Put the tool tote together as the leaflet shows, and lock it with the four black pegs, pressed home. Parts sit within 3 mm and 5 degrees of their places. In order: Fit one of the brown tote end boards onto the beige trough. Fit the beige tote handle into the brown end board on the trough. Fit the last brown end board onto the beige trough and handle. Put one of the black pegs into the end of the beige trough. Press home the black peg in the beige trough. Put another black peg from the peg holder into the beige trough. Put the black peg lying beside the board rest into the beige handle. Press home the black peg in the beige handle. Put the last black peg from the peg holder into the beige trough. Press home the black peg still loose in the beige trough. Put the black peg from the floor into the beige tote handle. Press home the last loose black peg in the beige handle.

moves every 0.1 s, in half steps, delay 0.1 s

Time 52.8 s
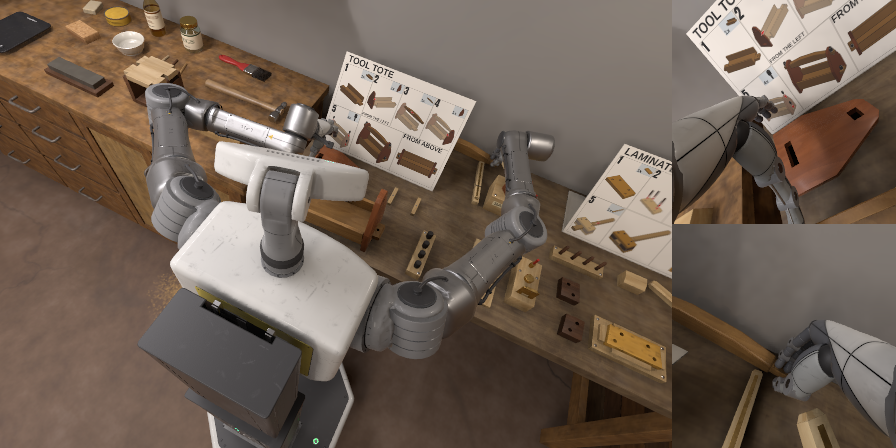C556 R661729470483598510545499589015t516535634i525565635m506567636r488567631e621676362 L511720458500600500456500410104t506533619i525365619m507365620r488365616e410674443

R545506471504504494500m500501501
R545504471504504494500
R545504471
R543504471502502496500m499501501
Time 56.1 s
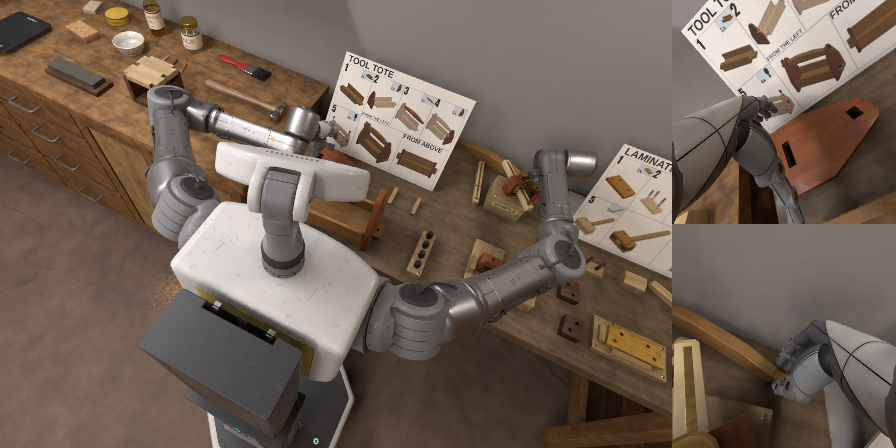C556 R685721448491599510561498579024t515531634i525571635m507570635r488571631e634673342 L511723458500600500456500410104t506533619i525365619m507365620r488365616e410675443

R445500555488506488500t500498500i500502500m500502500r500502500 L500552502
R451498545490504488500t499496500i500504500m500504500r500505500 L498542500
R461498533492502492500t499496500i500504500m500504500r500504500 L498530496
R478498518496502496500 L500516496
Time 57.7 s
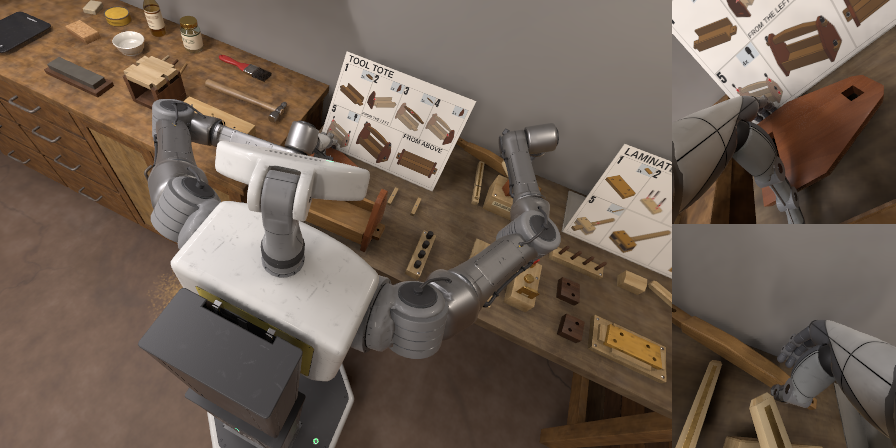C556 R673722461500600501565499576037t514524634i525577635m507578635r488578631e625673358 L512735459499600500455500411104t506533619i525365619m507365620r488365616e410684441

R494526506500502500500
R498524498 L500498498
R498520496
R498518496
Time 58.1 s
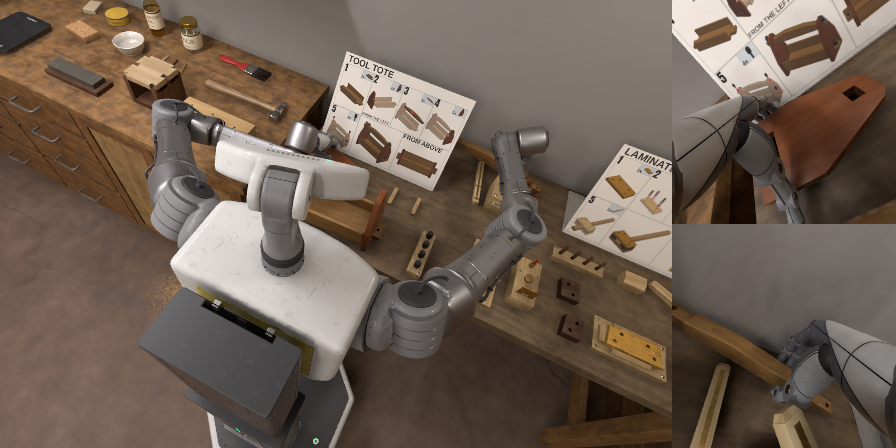C556 R671729465500600500566500575038t514523634i525578635m507578635r488579631e621676363 L512735459499600500455500411104t506533619i525365619m507365620r488365616e410684441

R498518498t500501500i500499500m500499500r500498500 Li500502501m500502501r500501501
R498510498i500500501m500501500r500496500 Lt500499501i500501500m500501500r500505504
R498502500t500507499i500496500m500499500 Lt499494504i500503502m500501501r500505505
Rt500501500i500499500r500499500 Lt499495503m500501500
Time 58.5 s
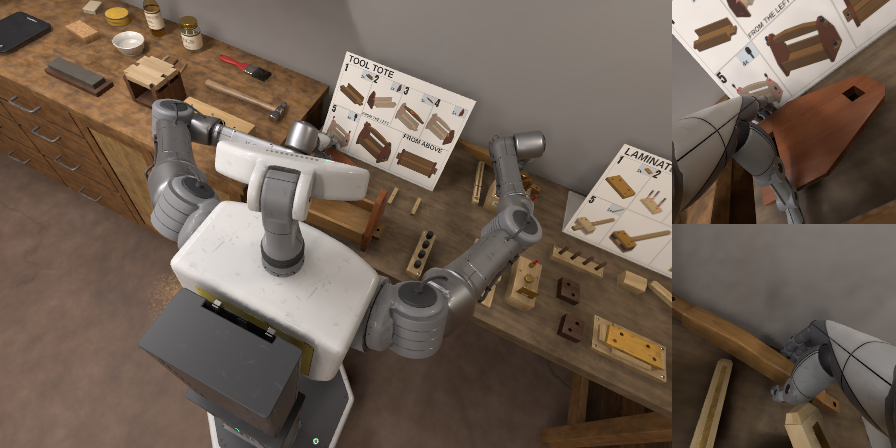C556 R671733465500600500566500575038t514524634i525578636m507577635r488577631e620677363 L512735459500600500455500411104t506533619i525367620m507366620r488366617e410684441

Rt500503500i500496499m500496500r500497500 Lt500494503i500502502m500501501r500503502
R500498496t500502501i500495500m500496501r500497500 Lt499495503i500502501m500502501
Rm500496500 Lt499495503
Rt500503500i500498500m500499500 Lt499496503r500502501
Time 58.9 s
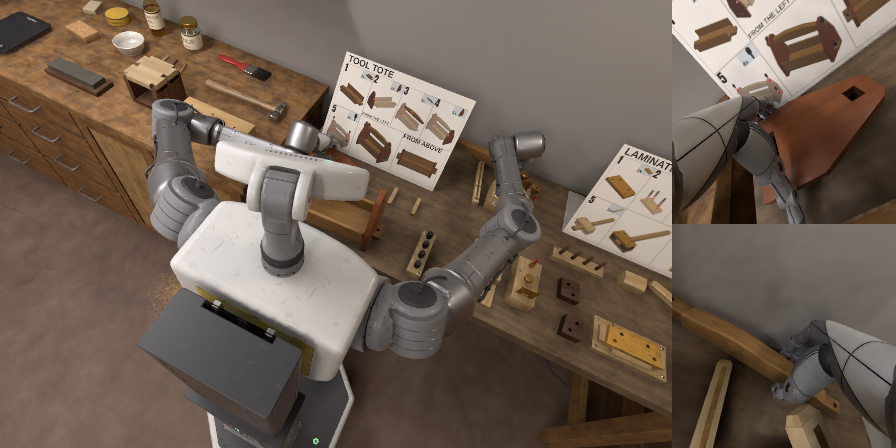C556 R672733465500600501566500575030t515528634i525573635m507574635r488573631e619677364 L512735459500600500455500411104t507531621i525368621m507367621r488369620e410684441

Rt501510497i499495498m500497499r500495500 Lt499496502
Rt500501500i500499500m500498500r500499500 Lt499495502
Rt500498500i500501500m500497500r500499500 Lt499496502
Rt500502500i500499500m500499500r500498499 Lt499495503i500502502
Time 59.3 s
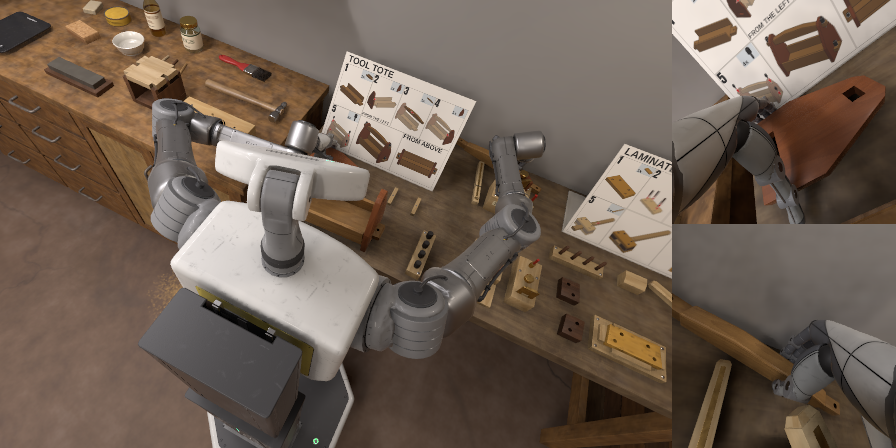C556 R672733465500600501566500575024t515531634i525571635m507572635r488571632e619677364 L512735459499600500455499411104t507530621i525369621m507368621r488369620e410684441

Rt501515496i499492498m500497499 Lt499494504m500501501
Rt502525491i499487496m500494497r500496499 Lt499493504i500503502
Rt503528490i499486495m500492497 Lt499492504i500505502m500502501r500503501
Rt502527490i498485495m499491497r501495499 Lt499492504m500502501
Rt502527490i498485495 Lt499491505i500505503m500502501
Rt502527490 Lt498491505i500505503m500502501
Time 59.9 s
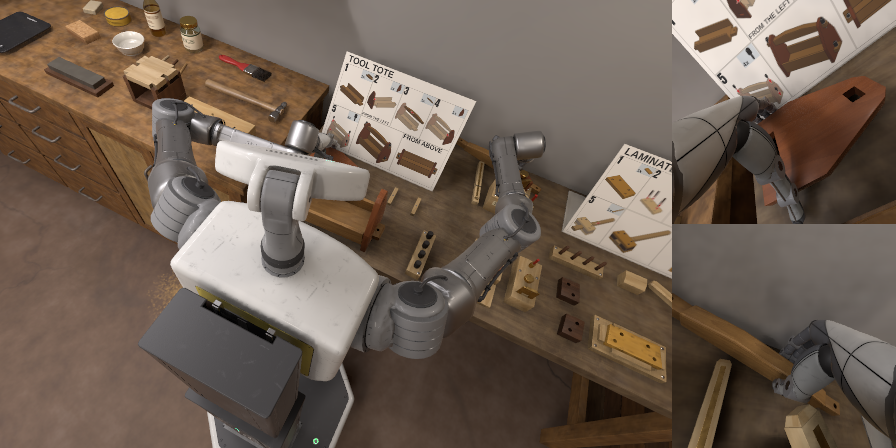C556 R672733465500600501566500575020t516533634i525570635m507570635r488570631e619677364 L512735459500600500455500411104t507527624i525370622m507369622r488370620e410684441

Rt502527490m500492497 Lt498491504i500506503m500503501
Rt502527490 Lt498492504i500508504m500504502r500503501
Rt502527490 Lt497492503i500509504m500505502
Rt502527489 Lt497491503i500509504r500503501
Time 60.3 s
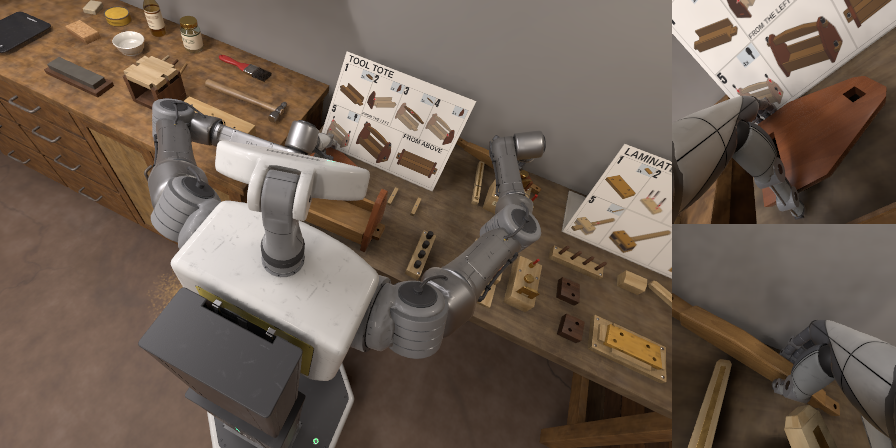C556 R672733465500600500566500575020t516533634i524569635m507570635r489570631e619677364 L512735460500600500455500411104t507522628i525372623m507371623r488371621e410684441

Rt502527489 Lt497489504
Rt502527490r500495498 Lt497488504i500509504
Rt502527490 Lt497487504m500504501
R496494496t502527490 L498502498t497485504i499510504
Rt502527490r500496499 Lt496485505i499511505m500505502r500503502
Rt502527490 Lt496484504i499512505m500506502
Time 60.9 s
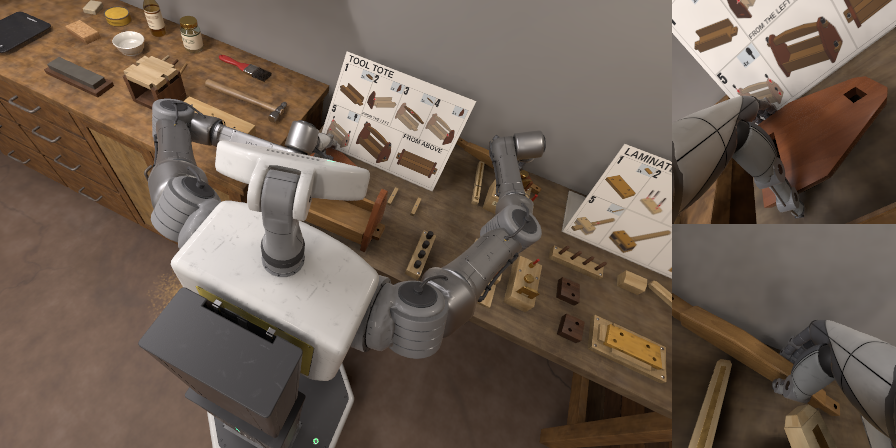C556 R672733465500600500566500575020t516533634i524569635m507570635r489570631e619677364 L512735460500600500455500411104t507520628i525373624m507372624r488372621e410684441

Rt502527490 L498500498500500500500t496483505i500513506m500506503r501504502
Rt502527490 L498502498t496481505r501505502
R496494496t502527490 L498500498t496481505i499514506m500507503
R496486496t502527490e498488506 L498494496t496480505i499514505m500507502
R498478494t502527490 L498486496t496480505i499515505r500505502
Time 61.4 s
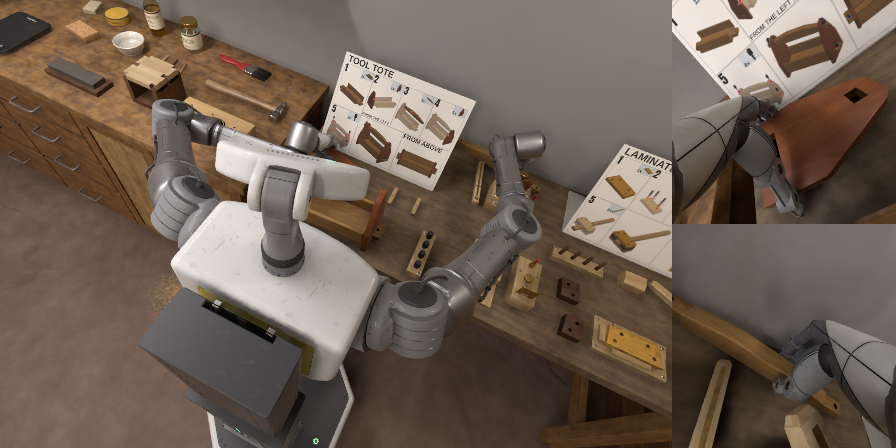C556 R672733465500600500566500575020t516533634i524569635m507570635r489570631e620677364 L512735460500600501455501411104t507521628i525374625m507373625r489373622e410684441

R498462492500500500500t502527490 L498470498t496480505m500507502
R500446488t502527490 L496454500t496480505i499514505
R504430484500496500500t502527490 L488434504500500498500t495480505
R508422480500492500500t502527490 L476422510498500496500t495480506i499513505r500504502e476442504
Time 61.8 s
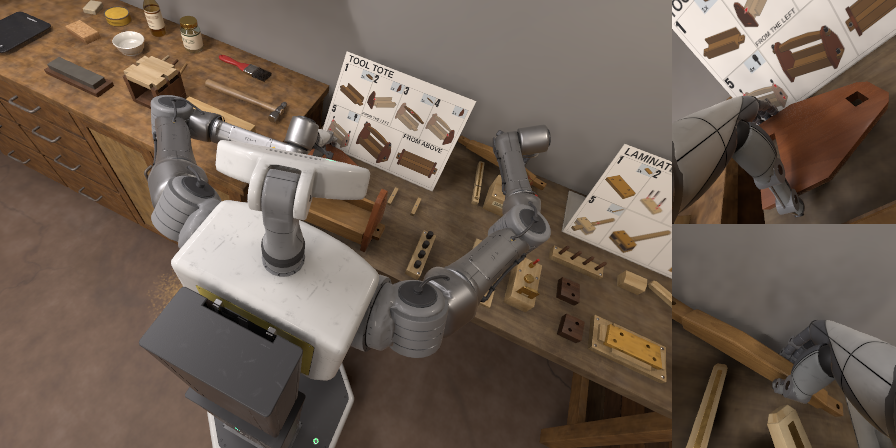C556 R672726464500600500566500575020t516533634i524570635m507570635r489570631e623673361 L512730460500600500455500411104t508520628i525375626m507375626r489374622e410681442

R510416478500492500500t501527490 L456424521496500494500t495480506
R510416476500490502500t501527490 L439434531496500494500t495479505r500504502
R508418476500486502500t501527490 L429440537496500492500t495478505i499512504m500505501
R504418476500484500500t501527490 L427442537496500490500t495479505r500505502
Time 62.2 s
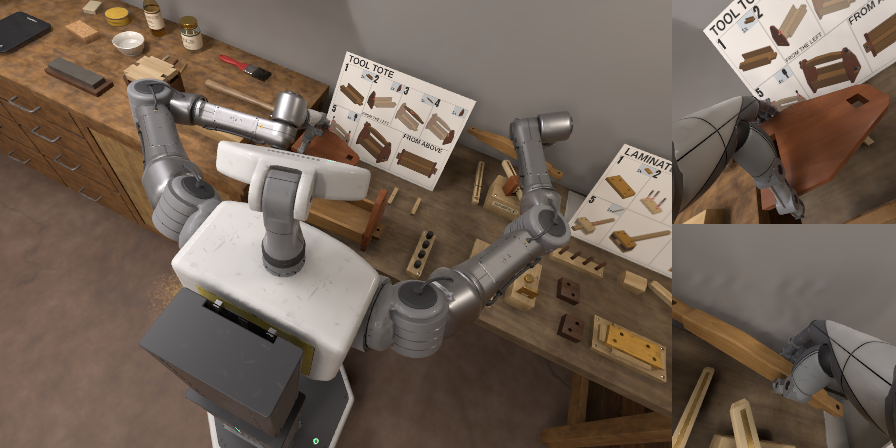C556 R675709460501600500561500579020t516533634i524570635m506570635r489570631e627665356 L503714464503600499455500411104t507521628i525375626m507375626r489374623e399668440

R503420472500482500500t501527490 L427442537496498492500t495480505
R503424470502480502500t501527490e512460482 L427444537496498492500t495480505
R501434474502482502500t501527490e510462486 L425450537494498490500t495480505
R498450478500486500500t501527490 L421458538494498490500t495480505
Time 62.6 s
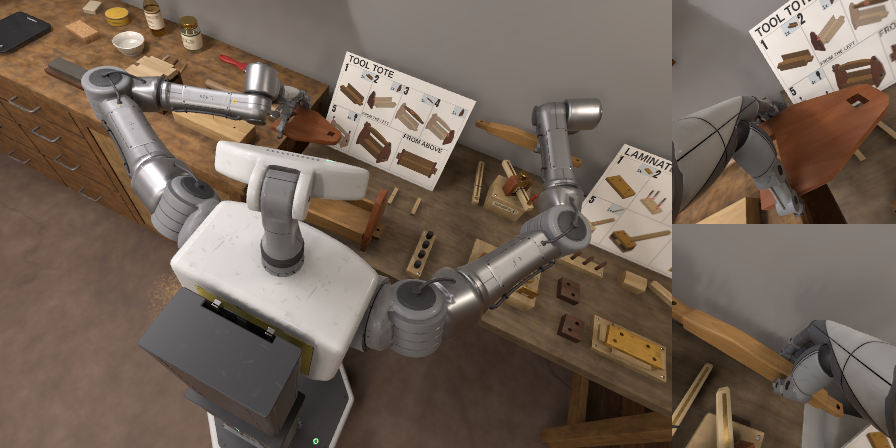C556 R676694456501600500552499586020t516533634i524570635m506570635r489570631e632657351 L489704472509600496456500410104t508520628i525376626m507375626r489375623e383655430

R498472488t501527490 L417468542496498490500t495480505
R500490494t501527490 L417478544496500490500t495480505r500505503
R498498498500500502500t501527490 L417482546494498490500t495480505
Rt501527490 L417482544494498490500t495480505m501505501r500506503
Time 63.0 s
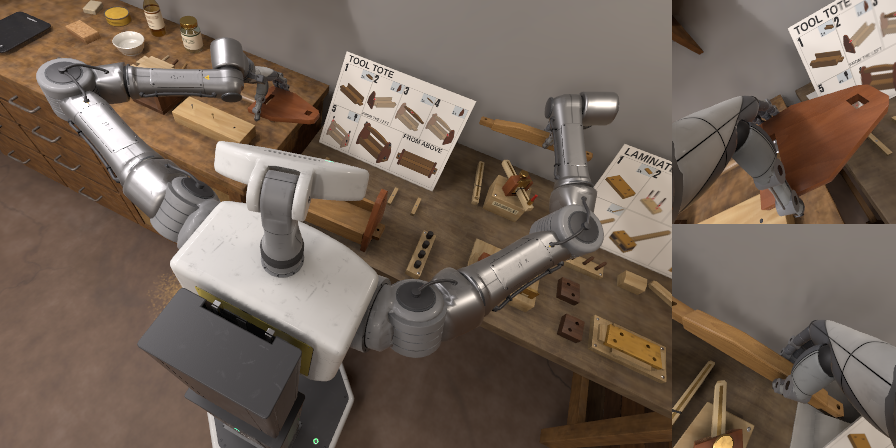C556 R676685452501600501544499590020t516533634i524570635m506570635r489570631e633653349 L470695482517598492456500410104t508520627i525376626m507375626r489375623e371644418

Rt501527490 L417482542496498490500t495480505r500507503
Rt501527490 L421482540498498492500t495480506
Rt501527490 L437484533498498494500t494479506r500507503
Rt501527490 L456488521498498496500t495479506
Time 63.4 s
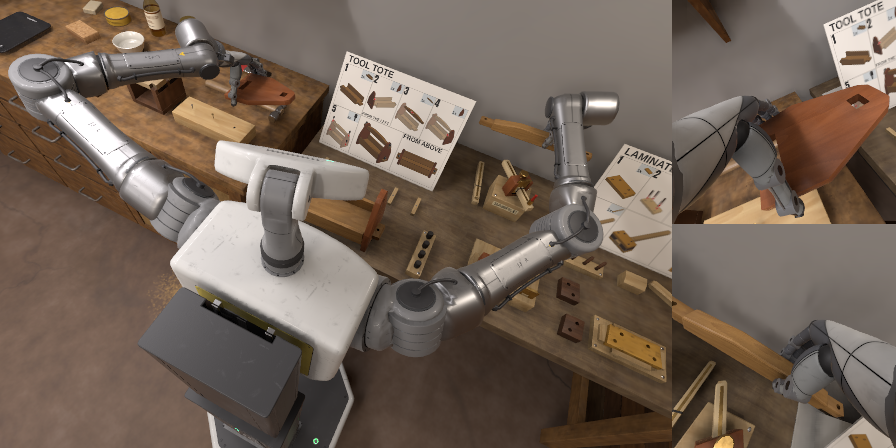C556 R676685452500600500544500590020t516533634i524570635m506570635r489570631e633653349 L454693491524596489457500410104t508520627i525376626m507375626r489375624e366638410

Rt501527490 L478492510t495478506i499511504
Rt501527490 Lt495478506
Rt501527490r499496499 L500496498500500500500t495478506
R500496496t501527490 Lt495478506r500508503
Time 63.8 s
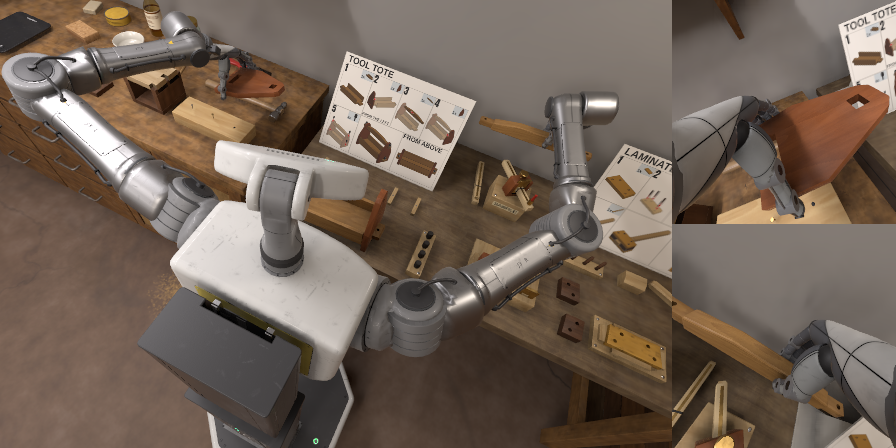C556 R676686452500600500544500590020t516533634i524570635m506570635r489570631e633653349 L447691495527596488458500409104t507521627i525376626m507375626r489375624e366636409

Rt501527490 Lt495478506
Rt500527490 Lt495478506
Rt500527490 Lt495478506
R500498496t500527490 L502496494t495478506
R502498496t500527490 Lt495478506
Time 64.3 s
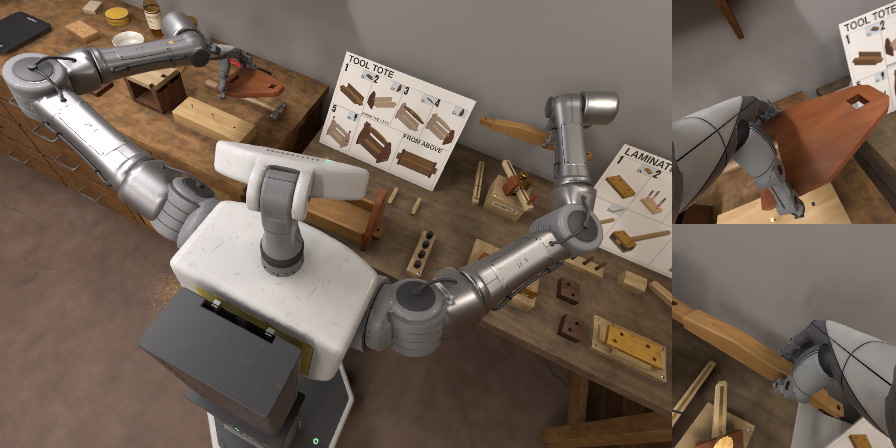C556 R676685452500600500544500590020t516533634i524570635m506570635r488569631e633653349 L447691495527596487457500409104t507521627i525376626m507375626r489375624e366636409

Rt500527490 Lt495478506
Rt500527490 Lt495478506
Rt500527490 Lt495478506
Rt500527490m500493498 Lt495478506
Rt500527490 L500496496500500498500t495478506 B496500500
Rt500527490 Lt495478506 B486500500
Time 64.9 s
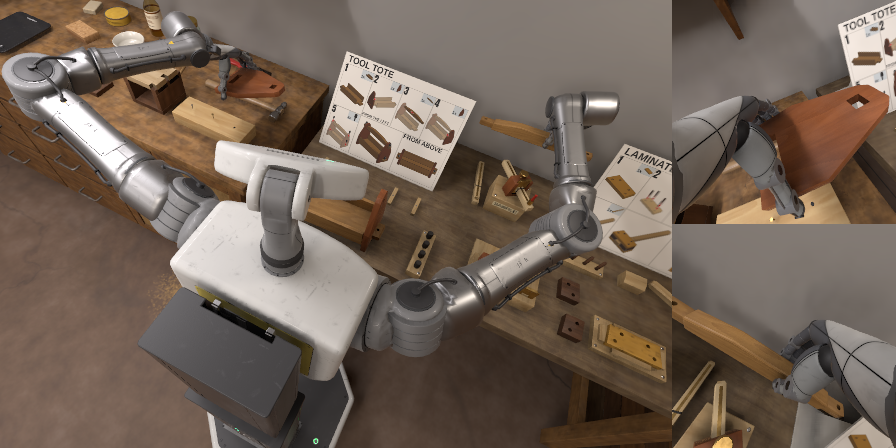C556 R676686452500600500544500590020t516533634i524570635m507570635r488569631e632653349 L447691495526596487457500409104t507521627i525376626m507375626r489375624e366636409

Rt500527490 Lt495478506 B472500500
Rt500527490 Lt495478506 B458500500
Rt499527490 Lt495478506i498510504 B448500500
Rt499527490 Lt495478506r500507503 B443500501
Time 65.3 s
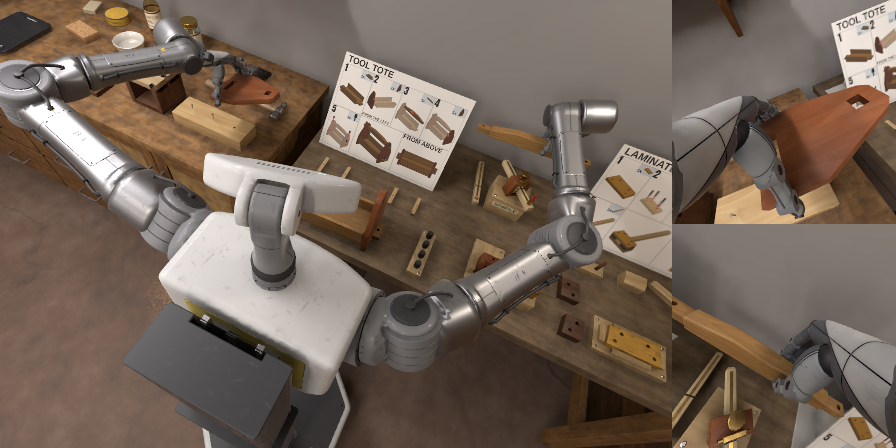C556 R672686443500600500544500590020t516533634i524570635m507570635r488569631e628653338 L442691485527595487457500410104t507521627i525376626m507375626r489375624e360636398

Rt499527490 Lt495478506 B444500501
Rt499527490 Lt495478506 B448500500
R502504504t499527490 Lt495478506r500508503 B457500500
Rt499527490 Lt495478506 B469500500
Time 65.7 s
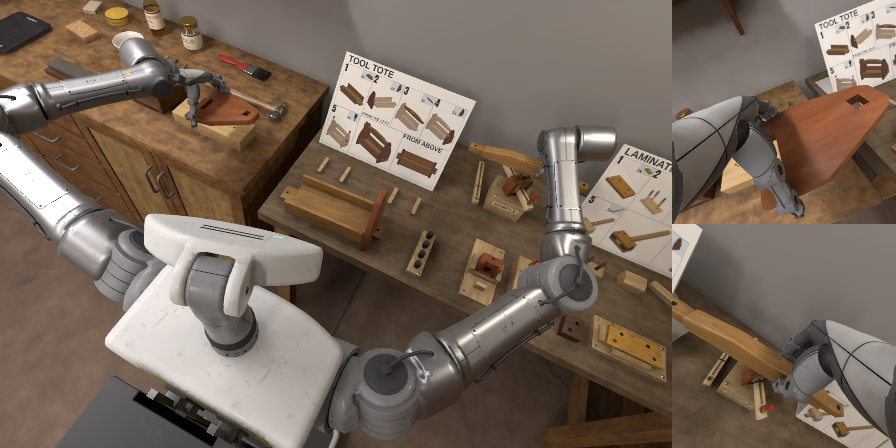C556 R660685420500600501544499590020t516533634i524570635m507570635r488569631e617653317 L430690462527595488458500409104t508521628i525375627m507375626r489375625e350636376

Rt499527490 Lt494478506 B484500500
Rt499527490 Lt494478506
Rt499527490 Lt494477505i499511503
Rt499526490 Lt494477505
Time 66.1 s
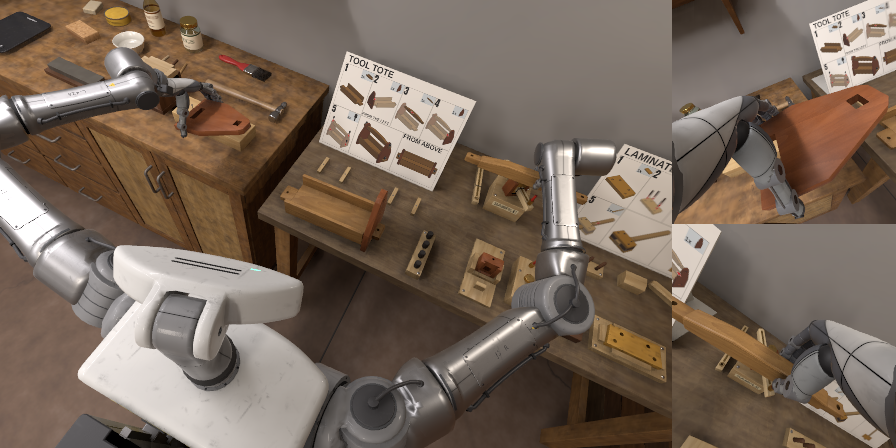C556 R656685413500600501544499590020t516533634i524570635m507570635r488569631e612653310 L427691455527595488458500409104t507521628i525375627m507375626r489375625e346637369

Rt499526490 Lt494478506
Rt499526490r501496499 Lt494479506
Rt498527490 Lt494478506
Rt498527490 Lt494477506
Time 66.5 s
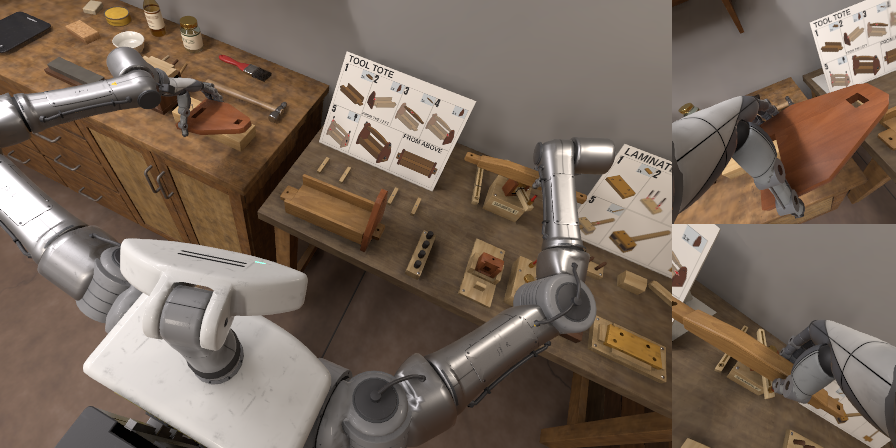C556 R656685413500600501544499590020t516533634i524570635m507570635r488569631e613653309 L427691455527595488458500409104t507521627i525376626m507375626r489375625e346636369

Rt498526490 Lt494477506
Rt498526490 Lt494477506
Rt498526490 Lt494477506r501508503
R492496496t498526490 Lt494477506
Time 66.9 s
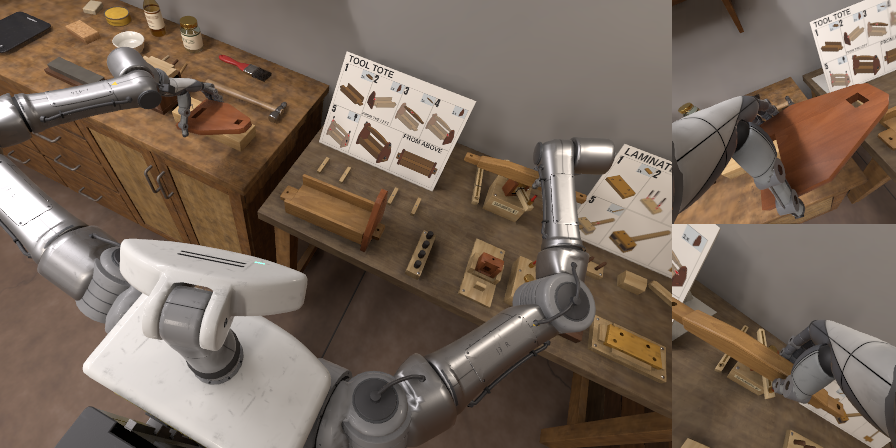C556 R657686413500600500544500590020t516533634i524570635m507570635r489569631e613653310 L427691456527595487458500409104t507521628i525376626m507375626r489375625e346636369

R480496498t498526490 Lt494477506
R464498503502502502500t498526490 Lt494477506
R446498507502504504500t498526490 Lt494477506
R428496511502504506500t498526490 Lt494477506
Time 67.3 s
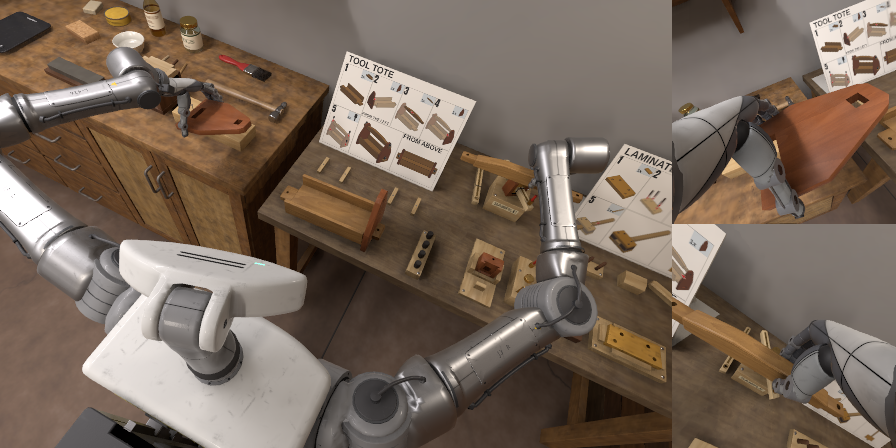C556 R652686414500600501545499589020t516533634i524570635m507570635r489569631e614654308 L427691455527595487458500409104t507521628i525376626m507375626r489375625e346636369

R414496512504504506500t498526490 Lt494477506i500510504
R406498514504504506500t498526490 Lt494477506
R404498514504504508500t498526490e496506510 Lt494477506
R404496514504504508500t498526490 Lt494477506
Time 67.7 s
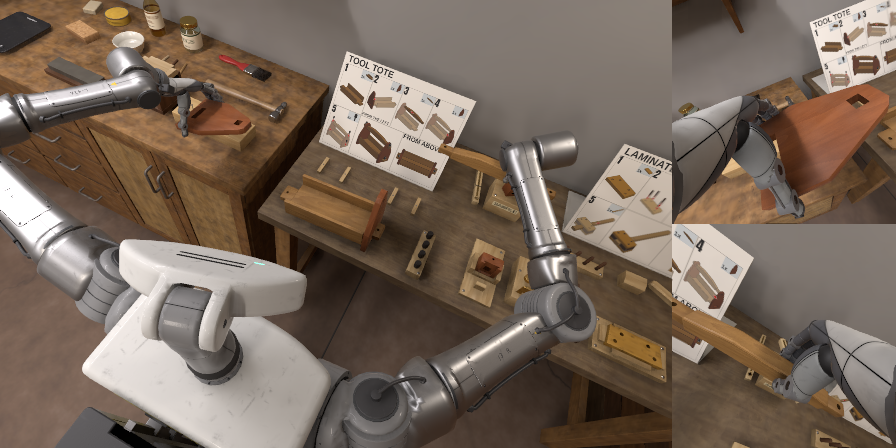C556 R637686417497600503548499588020t516533634i524570635m507570635r489569631e614657307 L427691455527595487458500409104t508521628i525376626m507375626r489375625e346636369

R406496514504504506500t498526490 Lt494477506
R406496514504504508500t498526490 Lt494477506
R406498514502506508500t498526490 Lt494477506
R406496516502506506500t498526490 Lt494477506
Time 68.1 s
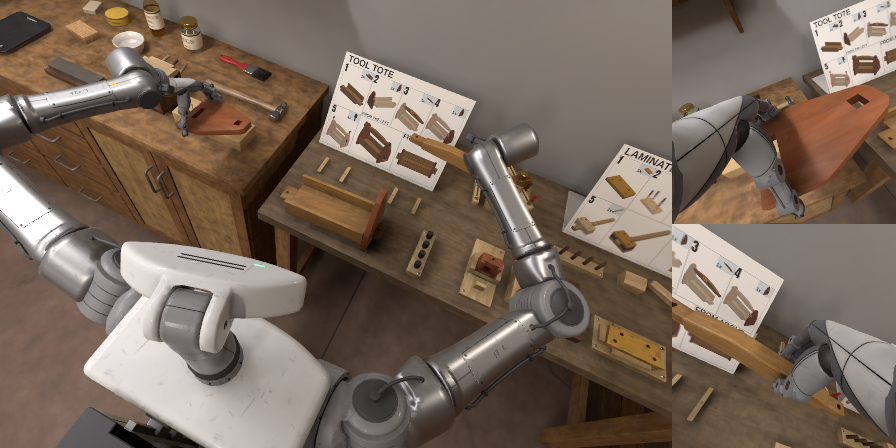C556 R613686421492599507551498586020t516533634i524570635m507570635r489569631e613659309 L427691455527595487458500409104t508521628i526376626m507375626r489375625e346637369

R406498516504504506500t498526490 Lt494477506
R406498514504504508500t498526490 Lt494477506
R408498514504504508500t497526490e473508539 Lt494477506
R408496514504504506500t497526490e471504539 Lt494477506i499510504
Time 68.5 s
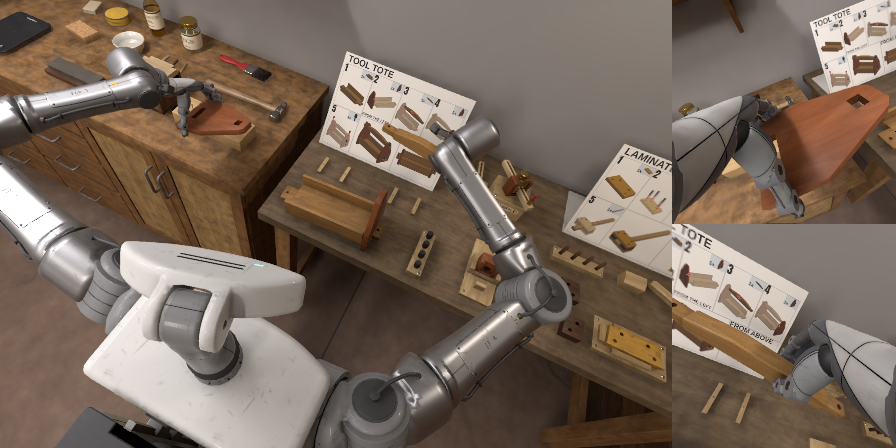C556 R591686426488599509555499584020t516533634i524570635m507570635r489569631e609661316 L427691455527595487458500409104t508521628i526375626m507375626r489375625e346637369

R408494512504504506500t497526490m500493497e467504545 Lt494477506
R406496512504504506500t497526490e463508547 Lt494477506
R406496514504504506500t497526490e461508545 Lt494477506r500508503
R404496514504504508500t497526490e457506547 Lt494477506
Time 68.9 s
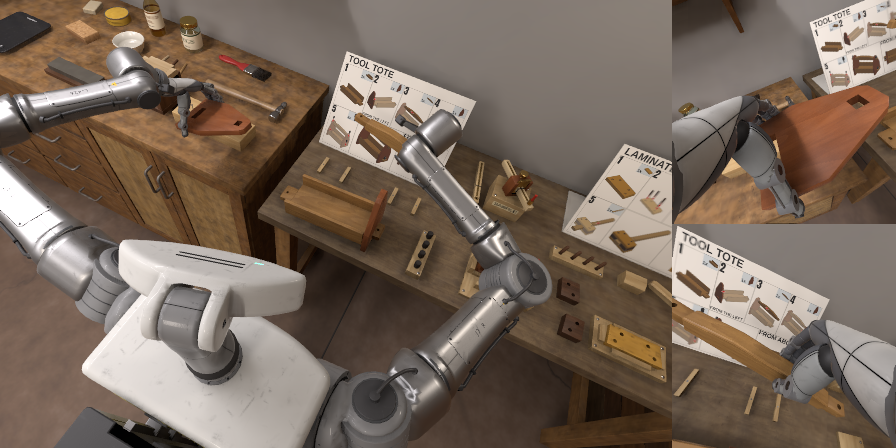C556 R573685429484598512558499582020t516533634i524570635m507570635r489569631e602662325 L427691455527595487458500409104t508521628i526375626m507375626r489375625e346636369

R406496514504504506500t497526490i499486496e453504549 Lt494477506
R408496514504506506500t497526490e451504547 Lt494477506
R408496514504506506500t497526490 Lt494477506
R408496514504504506500t497526490i499486495 Lt494477506
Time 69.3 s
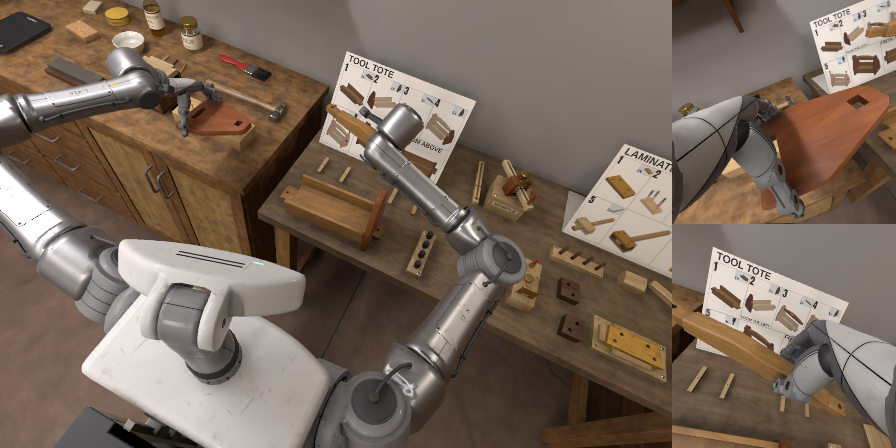C556 R549685434480597516561500579020t516533634i525570635m507570635r489569631e593663335 L427691455527595487458500409104t508521628i526375626m507375626r489375625e346636369

R408498512504504506500t497526490 Lt494477506
R410498500504504506500t497526490 Lt494477506
R414500480504504506500t497527490 Lt494477506
R433500453t497527490e480510512 Lt494477506
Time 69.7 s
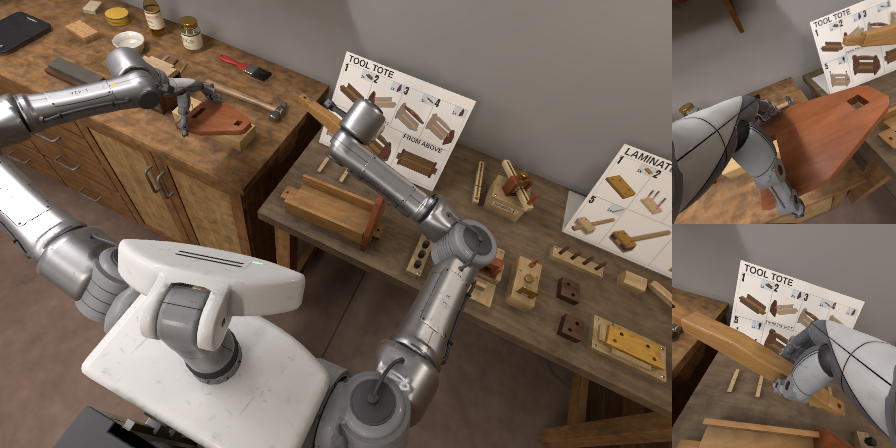C556 R531685437477596518564500577020t516533634i525569635m507570635r489569631e581665344 L427691455527595487458500409104t508521628i526375626m507375626r489375625e346636369

R459502427t497526490e506512494 Lt494476506
R487500424500500502500t497526490e520514484 Lt494476506
R509500442500500502500t497526490e526512481 Lt494476506
R515498466t497527490 Lt494477506
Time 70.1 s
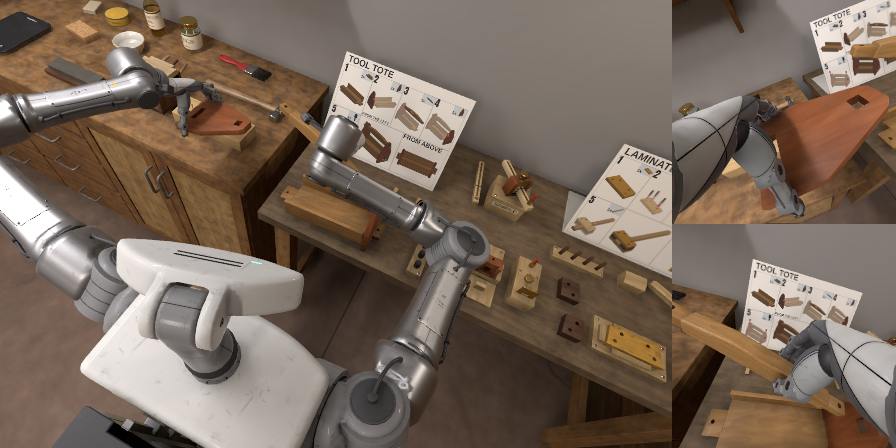C556 R518686424475595521565500576020t516533634i525569635m507570635r489570631e581668343 L427691455527595487458500409104t508520628i526375626m507375626r489375625e346636369

R508498486t497527490 Lt494477506
Rt497526490 Lt494477506
Rt497526490 Lt494476506
Rt497526490 Lt494476506
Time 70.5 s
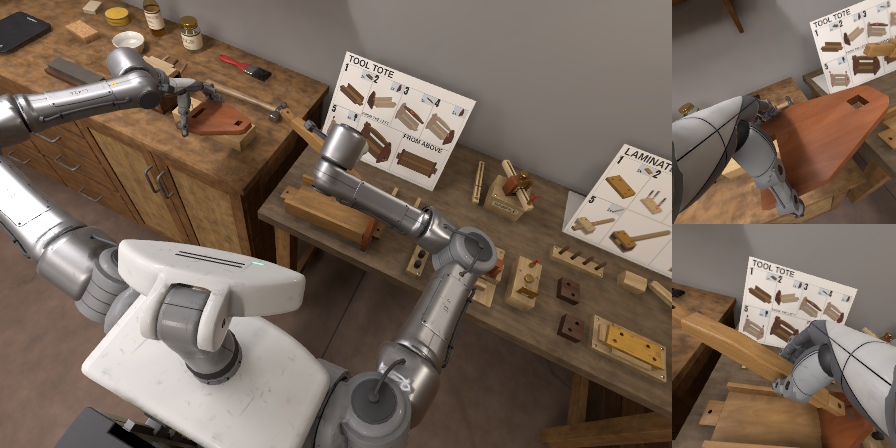C556 R519686420475595521565501576020t516533634i525569635m507570635r489570631e584669341 L427691455527595487458500409104t508521628i526375626m507375626r489375625e346637369

Rt497526490 Lt495476506
R504496496t497526490 Lt494477506
R504496496t497526490 Lt494477506
Rt497526490 Lt495477506
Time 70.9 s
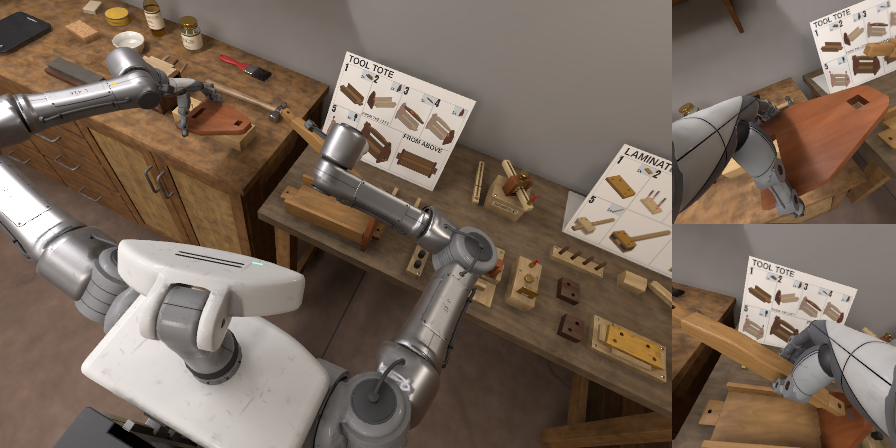C556 R520686420475595520565501576020t516533634i525569635m507570635r489570631e584668341 L427691455527595487458500409104t508520628i526375626m507375626r489375624e346636369

R502498496t497526490m499493498 Lt495476506
Rt497526490 Lt495476506
Rt497526490 Lt495476506
R502496494t497526490 Lt495477506m500506502
R506498492502502502500t497526490 Lt495477506
R510498490504502504500t497526490 Lt495477506
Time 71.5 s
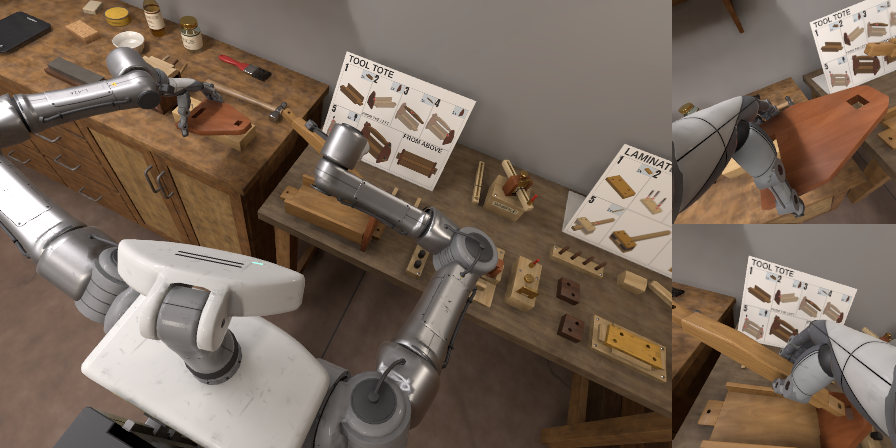C556 R520686420475595520565501576020t516533634i525569635m506570635r489570631e584669341 L427691455527595487458500409104t508520628i526375626m507375626r489375624e346636369

R510500490t497526490 Lt495477506
R508500490502502502500t497526490 Lt495476506
R508500492t497526490 Lt495476506
R508498492t497526490 Lt495476506
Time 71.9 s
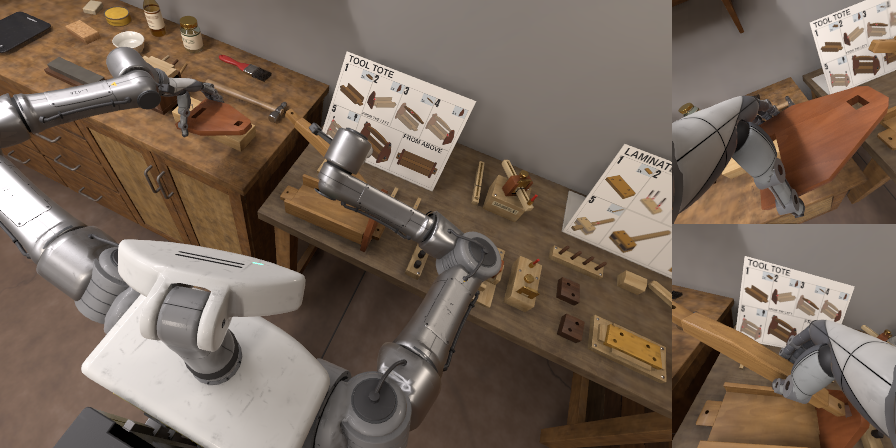C556 R522686419474594522566501575020t516533634i525569635m506570635r489570631e586670339 L427691455527595487458500409104t508520628i525375626m507375626r489375625e346636369

R506498492t497526490 Lt495477506
Rt497526490 Lt495477506
R504498494t497526490 Lt495477506
Rt497526490 Lt495476506
